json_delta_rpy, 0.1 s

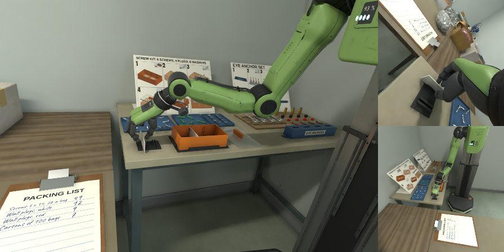R 566 -277 838, 3 -34 -94, 98 17 -4, 17, tips 15 30 124, 24 63 125, 7 63 125, -10 40 66. Base. Camera 555 384 1156, -20 -90 -37, -98 17 11

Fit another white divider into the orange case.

{"arm": {"grip": 0.14, "thumb": {"thumb_x": 0.0, "thumb_y": 2.9, "thumb_z": 0.0}, "index": {"index_x": 0.0, "index_y": -2.7, "index_z": 0.0}, "middle": {"middle_x": 0.0, "middle_y": -4.1, "middle_z": 0.0}}}
